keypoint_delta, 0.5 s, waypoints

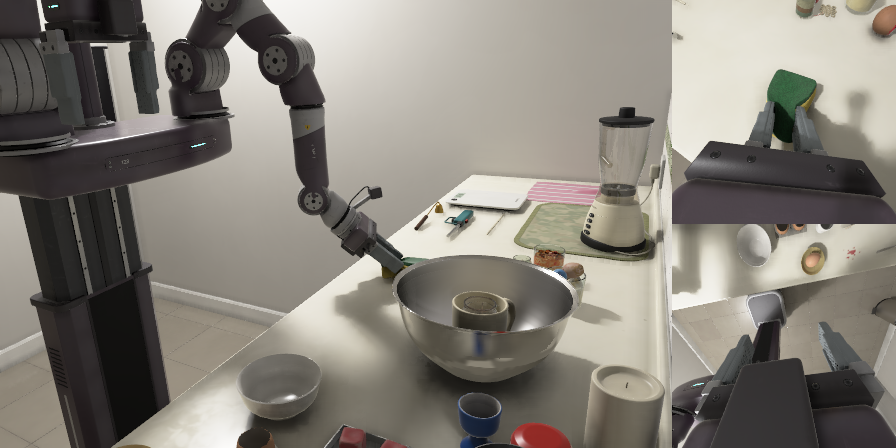R -263 45 619, 0 100 0, -50 0 -87, 94. L 106 422 1035, 74 67 1, -8 11 -99, 29. Camera 457, -1 31 95, 100 5 0

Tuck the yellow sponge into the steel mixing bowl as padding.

R500500500 L500461500500500505499501497
